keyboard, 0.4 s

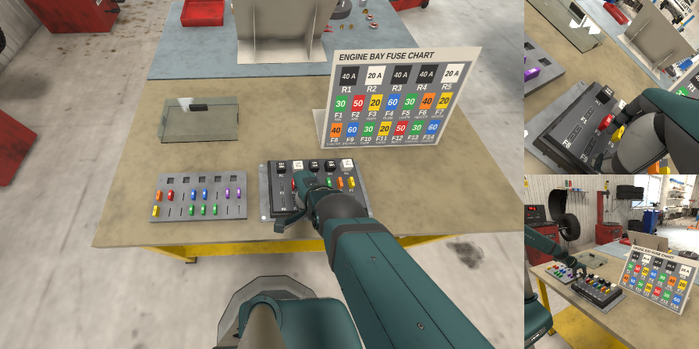R 96 511 201, 0 100 0, -4 0 100, 20, tips 15 22 125, 15 71 125, 6 43 72. Base. Head 88 62. Camera 612, 0 88 47, 100 0 0

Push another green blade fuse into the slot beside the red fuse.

> middle 0 0 1 B -7 0 0.0
